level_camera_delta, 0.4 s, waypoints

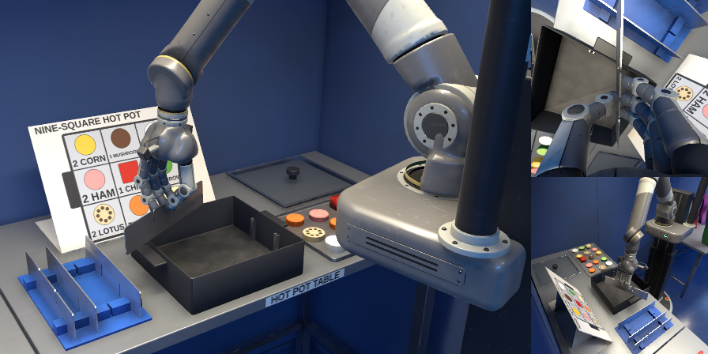R -191 554 1194, -9 99 5, -87 -11 48, 0, tips 0 -11 176, 30 8 179, 0 10 178, -30 10 178. Base. Camera 725, 1 38 92, 100 -3 0

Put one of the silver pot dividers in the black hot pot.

R580505559502550498500t500521489i500488495m500491496r500490496
